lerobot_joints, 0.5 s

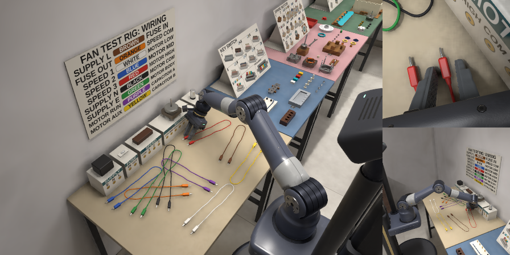R joints 23 70 40 31 74 -104, 685 -145 815, 17 47 -87, 94 -33 0, 26. Torso joints 448. Base. Camera -7 726 1906, 45 -58 -68, -79 -61 0
{"j1.pos": 23.1, "j2.pos": 70.3, "j3.pos": 39.9, "j4.pos": 31.3, "j5.pos": 74.3, "j6.pos": -103.6, "grip.pos": 24, "t1.pos": 448.1, "forward.pos": 0.0, "left.pos": 0.0, "turn_left.pos": 0.0}

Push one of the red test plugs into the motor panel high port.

{"j1.pos": 23.1, "j2.pos": 70.3, "j3.pos": 40.1, "j4.pos": 31.3, "j5.pos": 74.3, "j6.pos": -103.6, "grip.pos": 0, "t1.pos": 448.1, "forward.pos": 0.0, "left.pos": -0.2, "turn_left.pos": 0.0}
